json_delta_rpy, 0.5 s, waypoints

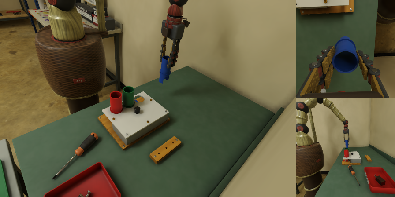R 413 415 213, -1 0 -100, -96 -29 1, 48. Base. Camera 1033 9 581, -68 36 -64, 40 91 9

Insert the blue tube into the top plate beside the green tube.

{"arm": {"position": {"x": 66.3, "y": -161.0, "z": -2.9}, "rotation": {"roll": -0.5, "pitch": -0.2, "yaw": 0.0}, "grip": 0.27}, "base": {"forward": -0.1, "left": -0.1, "turn_left": 0.0}}
